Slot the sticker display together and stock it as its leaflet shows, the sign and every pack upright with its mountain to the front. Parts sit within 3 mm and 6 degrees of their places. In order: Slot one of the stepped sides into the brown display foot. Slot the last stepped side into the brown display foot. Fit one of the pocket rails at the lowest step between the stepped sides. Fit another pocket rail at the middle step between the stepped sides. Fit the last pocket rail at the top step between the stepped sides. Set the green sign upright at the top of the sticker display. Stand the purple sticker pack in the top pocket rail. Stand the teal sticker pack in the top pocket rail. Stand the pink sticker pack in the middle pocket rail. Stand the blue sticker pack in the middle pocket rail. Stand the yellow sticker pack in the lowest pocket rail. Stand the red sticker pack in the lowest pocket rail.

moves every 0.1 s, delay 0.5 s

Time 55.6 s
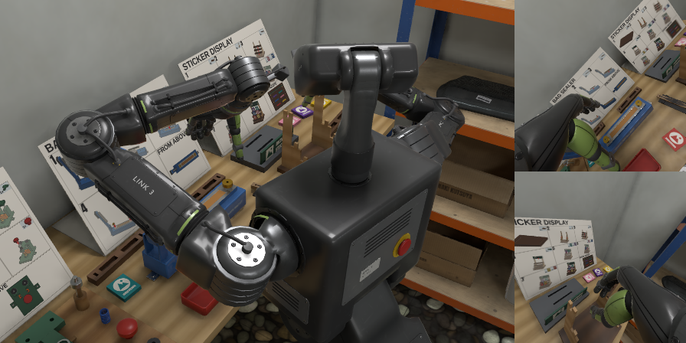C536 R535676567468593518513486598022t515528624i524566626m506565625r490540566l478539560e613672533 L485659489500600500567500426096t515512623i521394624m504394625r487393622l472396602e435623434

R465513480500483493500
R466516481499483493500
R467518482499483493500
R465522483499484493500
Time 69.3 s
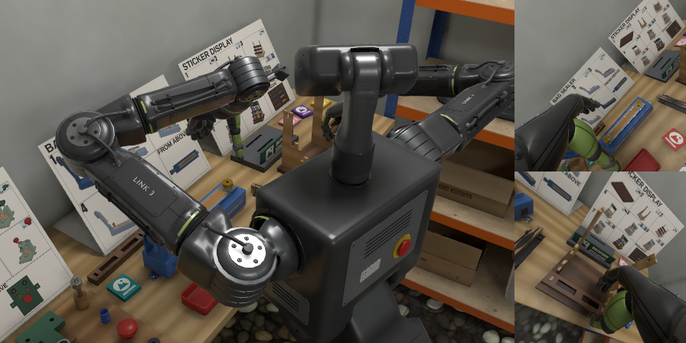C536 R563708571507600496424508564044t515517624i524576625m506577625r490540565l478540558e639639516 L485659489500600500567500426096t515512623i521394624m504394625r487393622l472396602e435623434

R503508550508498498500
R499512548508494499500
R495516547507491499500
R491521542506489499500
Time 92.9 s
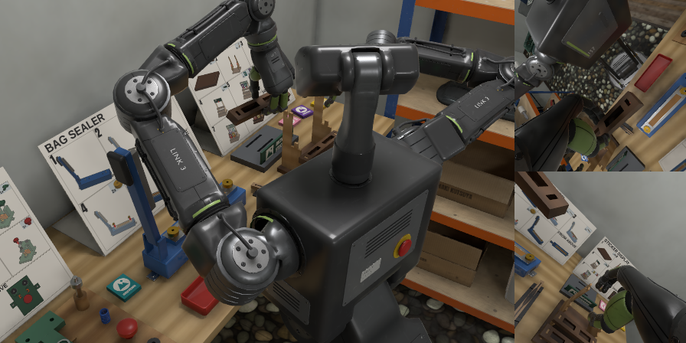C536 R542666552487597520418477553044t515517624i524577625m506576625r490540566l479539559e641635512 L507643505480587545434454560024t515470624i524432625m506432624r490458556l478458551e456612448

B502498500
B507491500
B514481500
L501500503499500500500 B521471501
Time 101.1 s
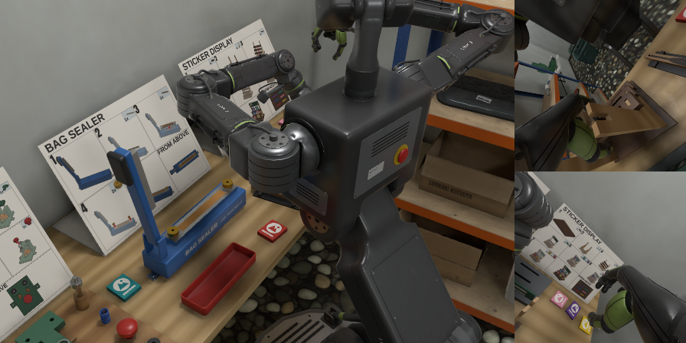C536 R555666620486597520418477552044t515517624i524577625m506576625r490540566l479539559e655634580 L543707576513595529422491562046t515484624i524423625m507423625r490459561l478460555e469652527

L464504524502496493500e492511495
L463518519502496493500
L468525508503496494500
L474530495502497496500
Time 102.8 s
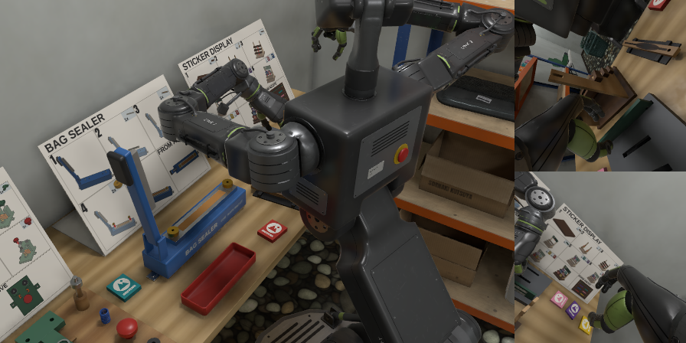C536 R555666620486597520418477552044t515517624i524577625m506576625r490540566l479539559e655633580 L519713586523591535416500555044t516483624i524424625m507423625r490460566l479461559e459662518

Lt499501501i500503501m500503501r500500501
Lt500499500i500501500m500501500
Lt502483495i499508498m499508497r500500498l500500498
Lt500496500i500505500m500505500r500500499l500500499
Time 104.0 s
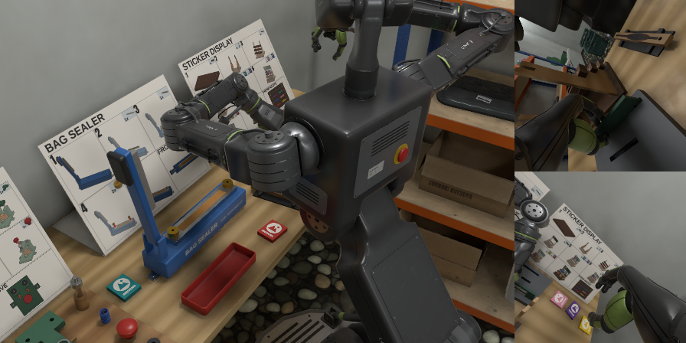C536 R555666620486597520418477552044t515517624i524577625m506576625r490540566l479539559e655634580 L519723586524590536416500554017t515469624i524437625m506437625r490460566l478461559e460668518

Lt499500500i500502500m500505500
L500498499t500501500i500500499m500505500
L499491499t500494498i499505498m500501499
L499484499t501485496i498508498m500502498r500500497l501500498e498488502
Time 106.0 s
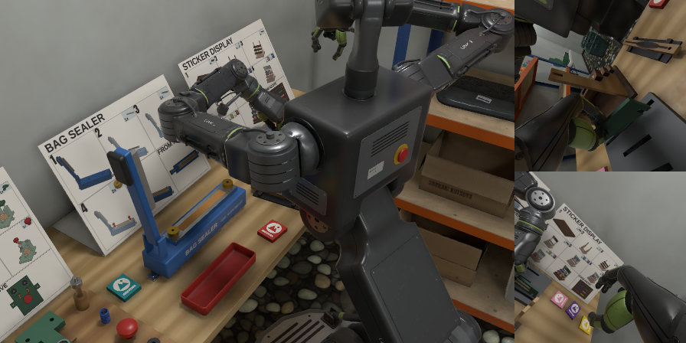C536 R554666620486597520418477552044t515517624i524577625m506576625r490540566l479539559e655634580 L519712587524590535416501555001t515463624i525448626m507446625r490459558l479461552e459663518

L515451496498501498500e511476507
L518453494497500498500e512477506
L521455492497500497500e512470505
L526472487497500498500e508477502
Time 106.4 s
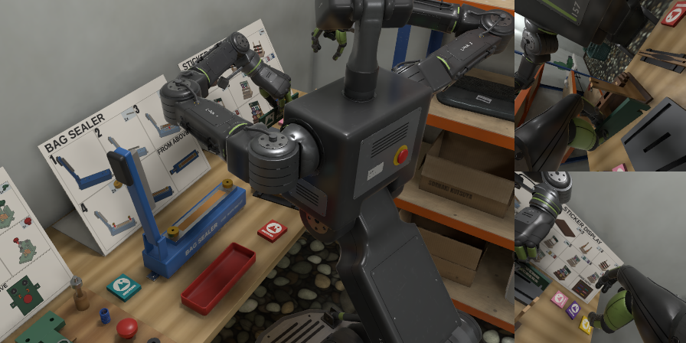C536 R555666620486597520418478552044t515517624i524577625m506576625r490540566l479539559e655634580 L521693588525591532418502557001t515463624i525448626m507446625r490458557l478460552e461653521

L528490484498499499500e504489501
L520507488t504482494i496511496r500499500
L507515494
L501511498
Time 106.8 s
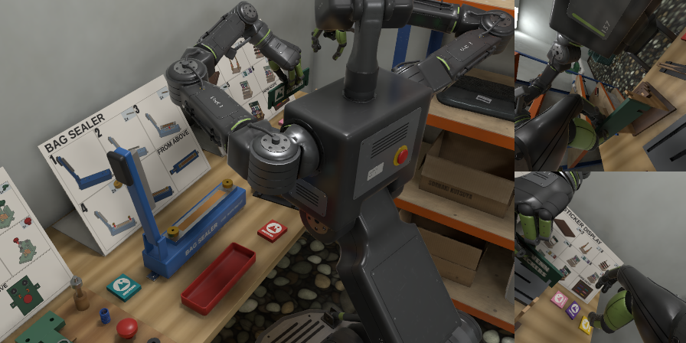C536 R554666620486597520418477552044t515517624i524577625m506576625r490540566l479539559e655635580 L528672586527592528419507558001t515463624i525448626m507446625r490458556l478459551e465642523

hold
L500499499500500500500
L500499498
hold
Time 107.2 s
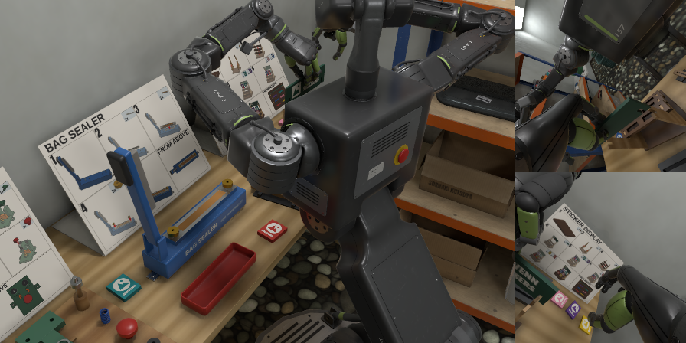C536 R555666620486597520418477552044t515517624i524577625m506576625r490540566l479539559e655634580 L538670582528592526418509557001t515463624i524448626m507446625r490457556l478459551e467636524

hold
hold
hold
L499501498499501501500
L499502497498501502500
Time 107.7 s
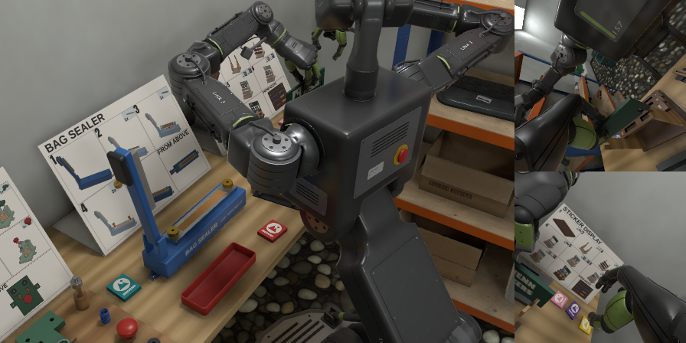C536 R555666620486597520418477552044t515517624i524577625m506576625r490540566l479539559e655634580 L538672581528592526418509557001t515462625i524448626m507446625r490457556l478459551e466638524

L499501497499501502500
hold
hold
hold
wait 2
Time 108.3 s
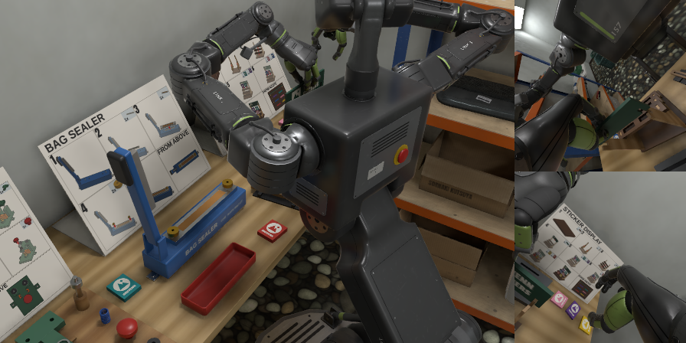C536 R554666620486597520418477552044t515517624i524577625m506576625r490540566l479539559e655634580 L537673581527593524418509557001t515462625i524448626m507446625r490457556l478459551e467638524

L501502499
L501504499
L500505498
L499504498
L499502498
hold
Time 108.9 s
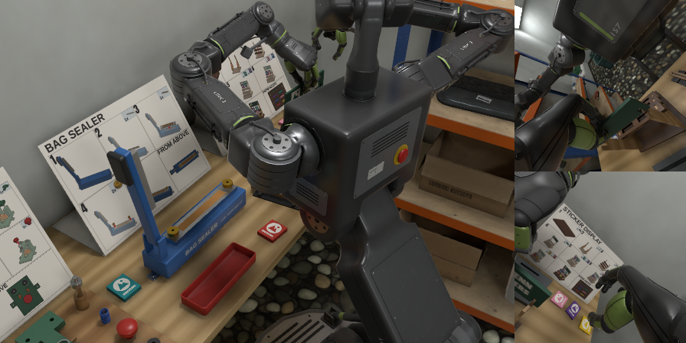C536 R555666620486597520418477552044t515517624i524577625m506576625r490540566l479539559e655634580 L537673581527593524419508558001t515462625i524448626m507446625r490457556l478459551e467638524

hold
hold
L500499498
hold
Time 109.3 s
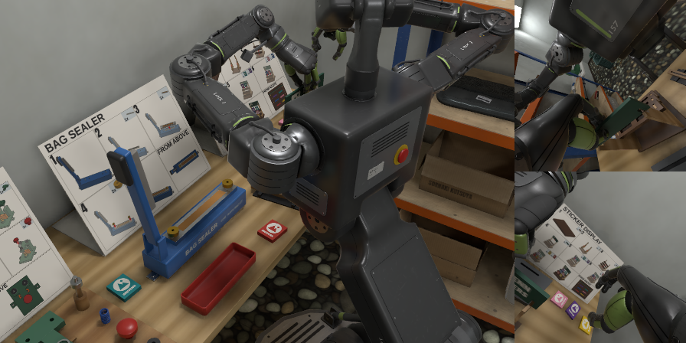C536 R555666620486597520418477552044t515517624i524577625m506576625r490540566l479539559e655634580 L537675581527593524419508557001t515462625i524448626m507446625r490457556l478459551e467639524

hold
Lt505483494i497512495m498507497
hold
hold
L500499498
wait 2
L500504498
L500508497
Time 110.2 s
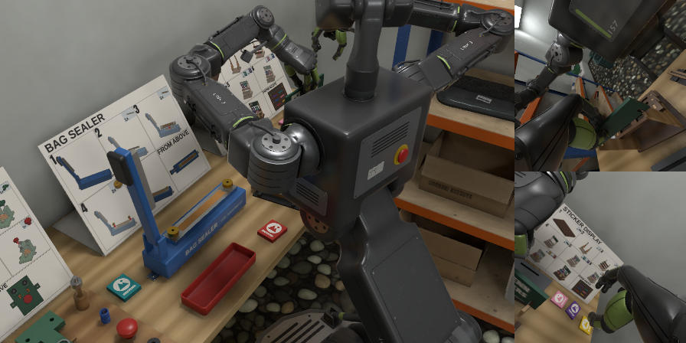C536 R555666620486597520418477552044t515517624i524577625m506576625r490540566l479539559e655634580 L537676581527593524419508558001t516463625i524448626m506446625r490457556l478459551e467640524

L500510498
L500510498500501499500e500503500
Le501501501
L500504498
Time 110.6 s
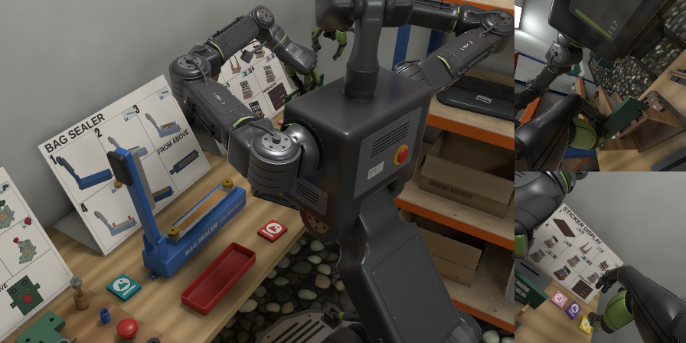C536 R555666620486597520418477552044t515517624i524577625m506576625r490540566l479539559e655634580 L537676581527593524419508558001t516463625i525448626m505446625r490457556l478459551e466640524

L500504498500500501500
Lm500506498
hold
hold
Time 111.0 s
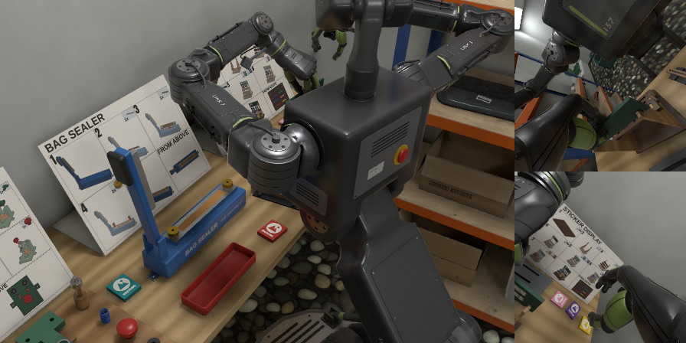C536 R554666620486597520418477552044t515517624i524577625m506576625r490540566l479539559e655634580 L537679581528593524419509558001t515463625i524448626m505446625r490457556l478459551e466642524

L500499499
L501495500
L501495499
hold
hold
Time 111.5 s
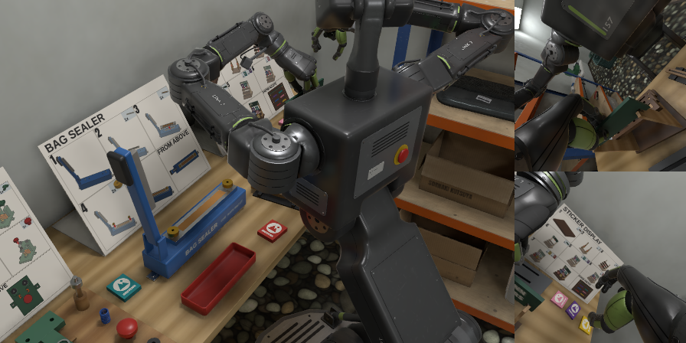C536 R555666620486597520418477552044t515517624i524577625m506576625r490540566l479539559e655634580 L537679580527593524419509558001t515463625i524448626m506446625r490457556l478459551e466641524

hold
hold
Lt503483493i496512494m500506496
L500499499
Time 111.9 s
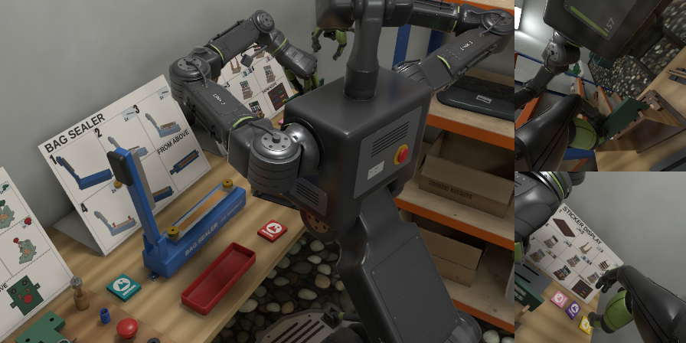C536 R555666620486597520418477552044t515517624i524577625m506576625r490540566l479539559e655634580 L537678581527593524419509558001t516463625i525448626m506446626r490457556l478459551e466641524

hold
hold
L500499499501500498500
L501498500
L500498500501500498500
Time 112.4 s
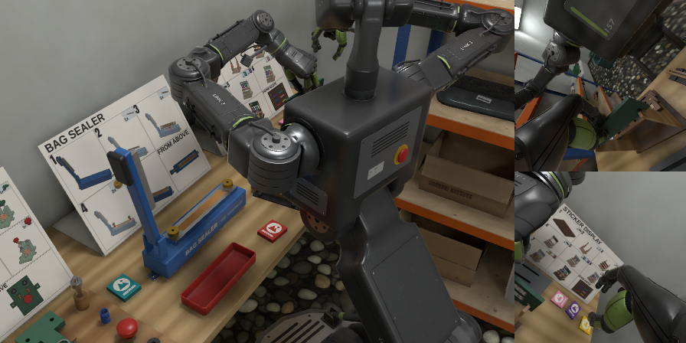C536 R555666620486597520418477552044t515517624i524577625m506576625r490540566l479539559e655634580 L537678581527593524419509558001t516463625i524448626m506446626r490457556l478459551e466641524

hold
L500499498
hold
hold
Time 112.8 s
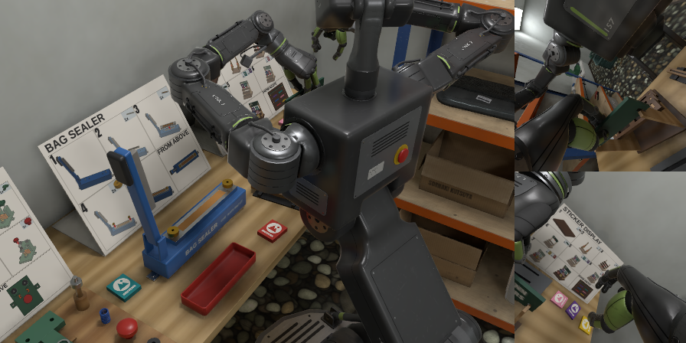C536 R555666620486597520418477552044t515517624i524577625m506576625r490540566l479539559e655634580 L537678581529593525419509558001t515463624i524448625m506446625r490457556l478459551e466641524

hold
L500500498500499501500
L500501498
hold
L499500498
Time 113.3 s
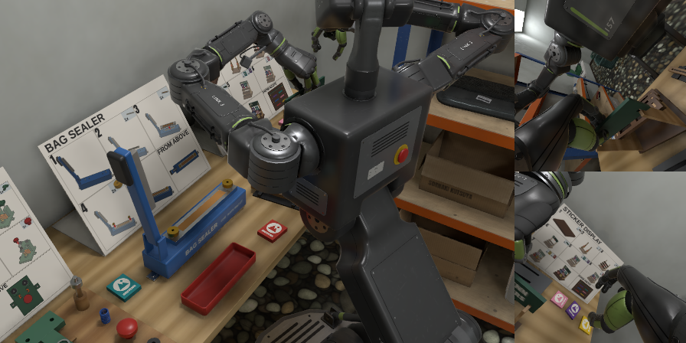C536 R555666620486597520418477552044t515517624i524577625m506576625r490540566l479539559e655634580 L537678581530592525419510558001t515463624i524448625m506446625r490457556l478459551e466642524

hold
hold
hold
L500503499501499500500
L500506499
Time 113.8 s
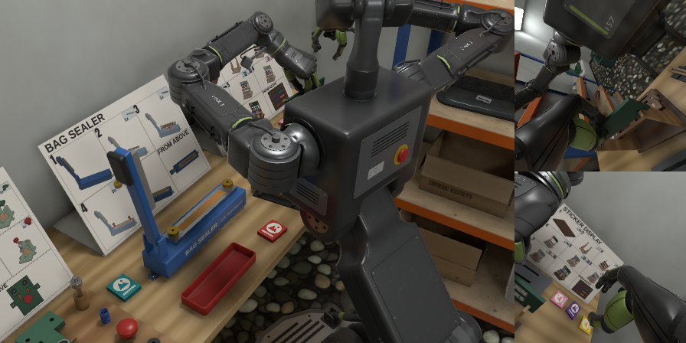C536 R555666620486597520418477552044t515517624i524577625m506576625r490540566l479539559e655634580 L537679581529592525419510557001t515463624i524448625m506446625r490457556l478459551e465642524

L500505498
hold
hold
hold
hold
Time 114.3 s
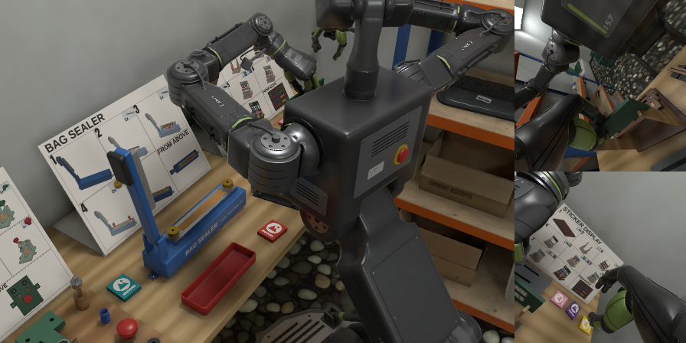C536 R555666620486597520418477552044t515517624i524577625m506576625r490540566l479539559e655634580 L537680581528592526418509557001t515463624i524448625m506446625r490457556l478459551e465642524

L500502499
L499505499501500501500
L499507498
L499507498
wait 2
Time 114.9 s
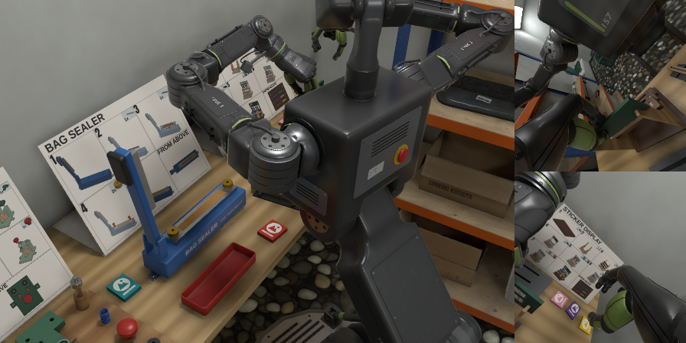C536 R555666620486597520418477552044t515517624i524577625m506576625r490540566l479539559e655634580 L537681581528592526418509557001t515463624i524448625m506446625r490457556l478459551e465643523

hold
Rt500499500i499501500m500499500
Rt500493501i498508501m500491497
Rt500483501i495519501m499475480
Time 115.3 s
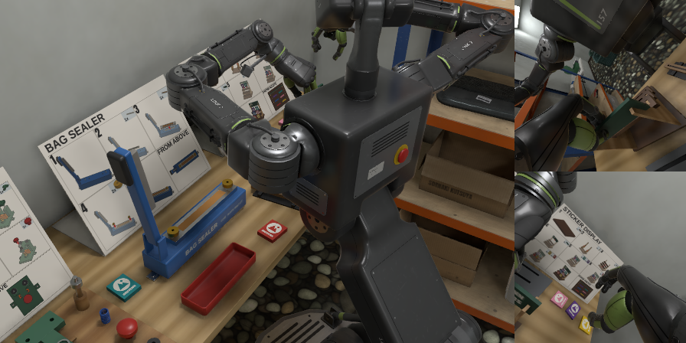C536 R555666620486597520418477552044t515517624i524577625m506576625r490540566l479539559e655634580 L537684581528592527418508557001t515463624i524448625m506446625r490457556l478459551e464645523

Rt500476499i494523499m500470460
Rt501479498i494519497m500482462
Ri496510497m501493476
Rt500495499m501499489
Rm501499494
hold
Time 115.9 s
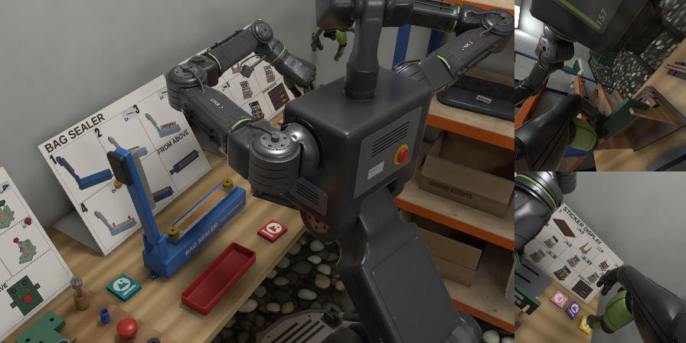C536 R555666620486597520418477552051t515509625i522587627m505563618r490540566l479539559e655634580 L537684581528592527418508557001t515463624i524448625m506446625r490457556l478459551e464645523

Rt500511501i500489501 Lt502491498i498507498m500503499
Ri500488501 Lt499500500i500501500m500501500
Rt500514501i500488500 Lt500502500i500498500m500498500
Rt500505501i500498500m500500499 Lt500504499i500496499m500496499
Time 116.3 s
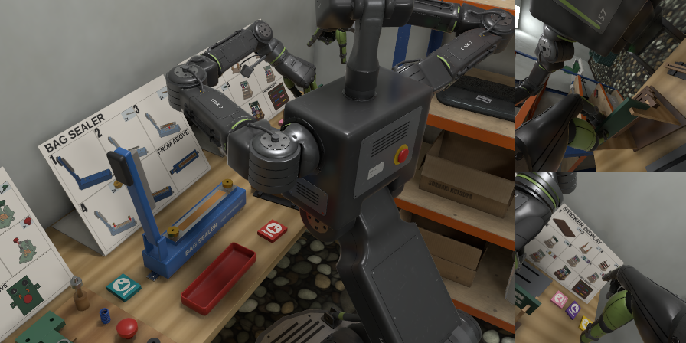C536 R555666620486597520418477552070t515488623i515604624m506544578r490540566l479539559e655634580 L537684581528592527418508557001t515463624i524448625m506446625r490457556l478459551e464645523

Rt501519500i501484500m500500497r500500498l500501498 Lt500509499i499490499m500490499r500501502l500501501
Rt500503500i500496500m499500500r500500501l500501500 Lt500508500i500487499m500491500r500500504l501502505
Rt501516499i501483499m500500498r500500499l500500499 Lt500504501i500491501r500501503
Rt499495499i499507499m500500501r500500501l500500501 Li500497501r500503504
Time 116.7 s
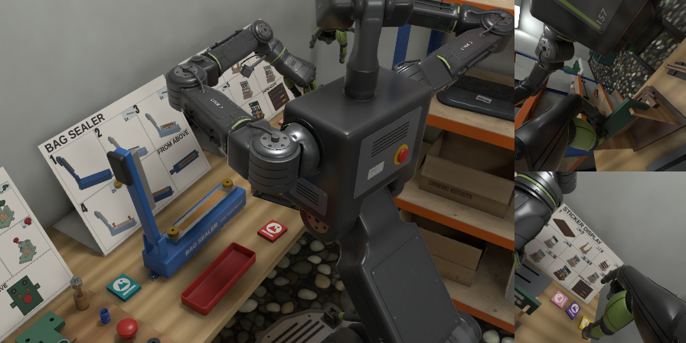C536 R555666620486597520418477552056t515497624i515593626m507543575r490540566l479539559e655634580 L537684581528592527418508557002t515464625i524447626m506445625r490457556l478459551e464645523

Lt500499500r500502504l500500502
Rl500500501 Lr500502504
Rt500496500i500503500 Lr500500502l500500502
Lr500500502
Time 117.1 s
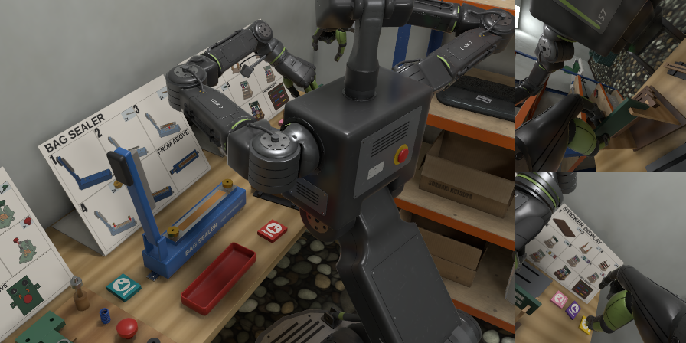C536 R554666620486597520418477552035t515511625i516581626m506543573r490540565l479539558e655634580 L537684581528592527418508557019t515472624i524438625m506436625r490458558l478460553e464645523

Ll500500502
Lr500500502
R499499499500497499500 L500492499e502494501
R497500500499492498500 L500478499l501500501e503486500
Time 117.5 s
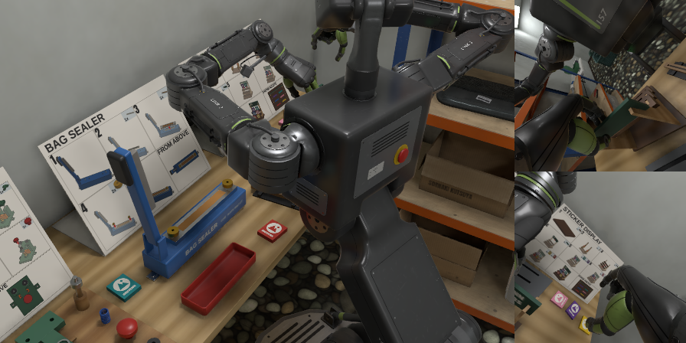C536 R555666620486597520418477552042t515508624i515587625m506543574r490540566l479539559e655634580 L537684581528592527418508557022t515472624i524435626m506435625r490460563l478461557e464645523

R495506504499488497500 L498465497500498499500e501480498
R493516509499484496500 L495457493500496499500e496478493
R491524513498482496500 L491452489500495499500e492476489
R489530517498481496500 L488451486500493498500e489476485
R489532520498481496500 L486449484499491497500e486476480
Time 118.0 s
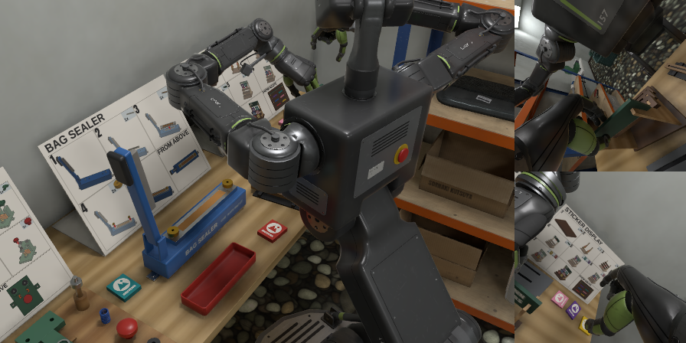C536 R554666620487597520416478549045t515506624i515587625m506543574r490540566l479539559e655634580 L537682581528592527418508557022t515472624i524435626m506435625r490460566l478461559e464644523

R490533519498482496500 L485449482499490497500e486477478
R490532519499481496500 L484450479500489497500e486477475
R490531520499481496500 L483452477500488496500
R490529520499481497500 L482453475499488496500e484490475
